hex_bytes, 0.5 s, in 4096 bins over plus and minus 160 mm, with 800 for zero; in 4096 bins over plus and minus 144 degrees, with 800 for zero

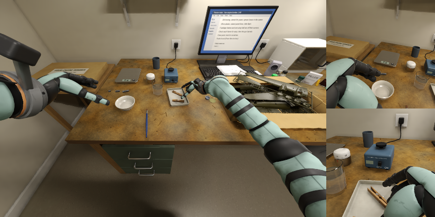R 109 375 491, -70 71 10, 14 0 99, 59, tips 13 -9 103, 12 89 104, 5 37 62. L -163 167 221, 59 67 45, 62 -1 -79, 81, tips 13 10 103, 18 -89 104, 3 -89 105. Camera 451, 0 72 69, 100 0 0

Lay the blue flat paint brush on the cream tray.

9427437DC82B7E179E6397FF8827F47FF7AA81C800800800800800800800800800000800800800800800800800800800
